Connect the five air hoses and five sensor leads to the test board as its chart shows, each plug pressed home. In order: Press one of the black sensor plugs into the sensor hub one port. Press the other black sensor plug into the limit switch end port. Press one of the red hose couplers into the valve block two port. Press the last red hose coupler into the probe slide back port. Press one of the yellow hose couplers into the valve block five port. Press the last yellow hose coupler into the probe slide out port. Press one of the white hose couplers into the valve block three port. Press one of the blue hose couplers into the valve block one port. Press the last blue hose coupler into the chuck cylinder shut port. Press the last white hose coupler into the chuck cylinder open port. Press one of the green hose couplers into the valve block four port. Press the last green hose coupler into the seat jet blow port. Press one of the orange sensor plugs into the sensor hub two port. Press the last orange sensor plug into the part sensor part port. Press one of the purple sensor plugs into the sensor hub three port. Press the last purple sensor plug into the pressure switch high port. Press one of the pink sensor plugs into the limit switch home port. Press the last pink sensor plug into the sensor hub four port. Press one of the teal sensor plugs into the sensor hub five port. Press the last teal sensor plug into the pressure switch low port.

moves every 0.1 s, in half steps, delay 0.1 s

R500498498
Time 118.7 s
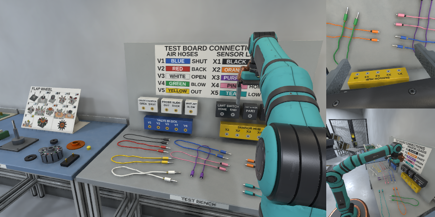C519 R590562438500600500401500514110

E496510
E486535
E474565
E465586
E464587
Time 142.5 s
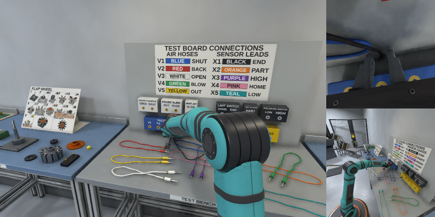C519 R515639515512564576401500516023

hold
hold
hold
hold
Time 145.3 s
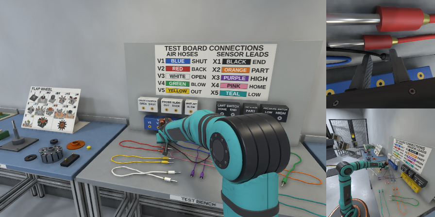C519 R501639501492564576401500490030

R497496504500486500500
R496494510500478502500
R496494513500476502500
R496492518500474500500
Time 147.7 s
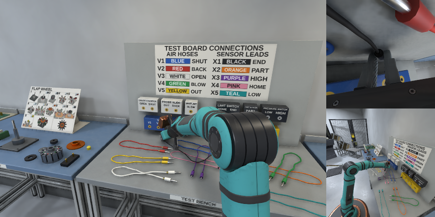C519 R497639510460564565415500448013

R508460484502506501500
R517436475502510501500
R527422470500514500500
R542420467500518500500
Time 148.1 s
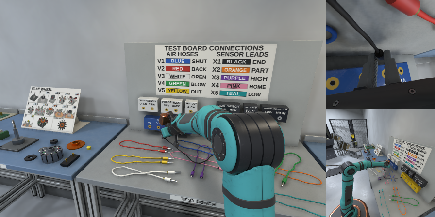C519 R500630507463564568412500452013

R556424466500520500500
R570432466500522500500
R579438465500522500500
R586444464500520500500
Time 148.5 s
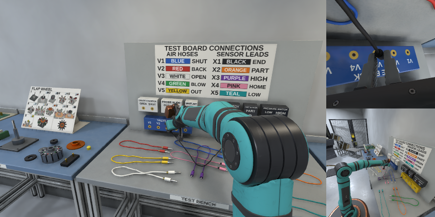C519 R511617501472564572407500464013

R589448463501520498500
R593452467501520498500
R595454467500520500500
R597460469498520499500
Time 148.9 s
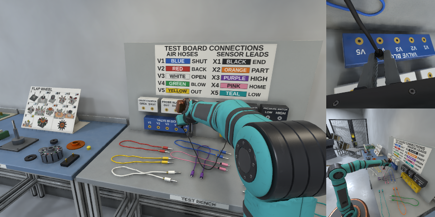C519 R525610496480563575404500474013

R597462471500520500500
R597466472501522498500
R599468472500524498500
R598470471500524500500
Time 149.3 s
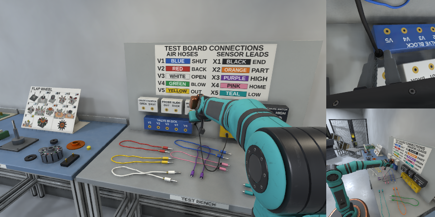C519 R544603490491563577401500488013

R600472470500524500500
R601472471500524500500
R599472471500524498500
R600476474498524498500
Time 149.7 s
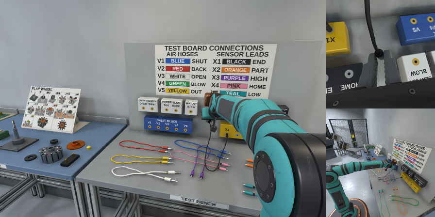C519 R560599486500563577400499501013

R601480474498524498500
R604484475500524500500
R601486481500524500500
R588490500500522500500
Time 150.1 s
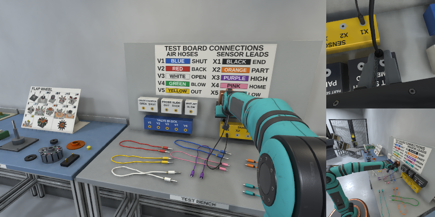C519 R578596482511564576401499515013

R571494523500518498500
R546498537
R525502538500506498500
R511500524
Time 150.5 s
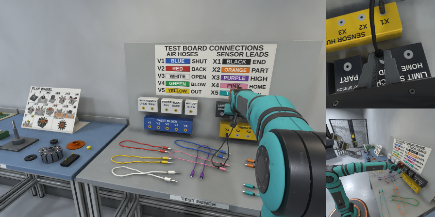C519 R590595486519564574403500524013

hold
hold
hold
hold
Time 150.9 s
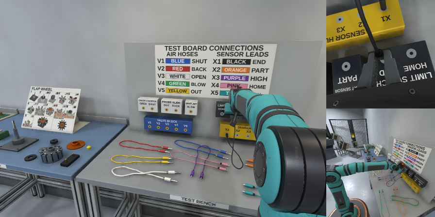C519 R591596488519564574403500525013

hold
hold
hold
R496498499
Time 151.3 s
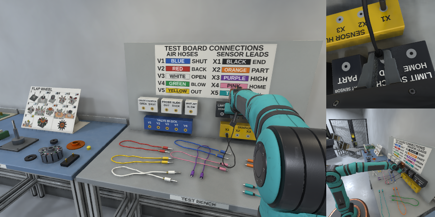C519 R591596488519564574403500525013

hold
hold
hold
hold
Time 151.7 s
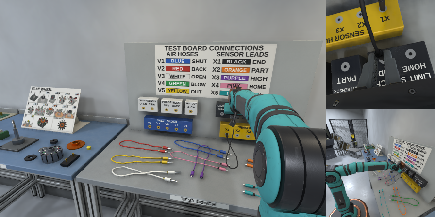C519 R591596488519564574403500525013

hold
hold
hold
hold
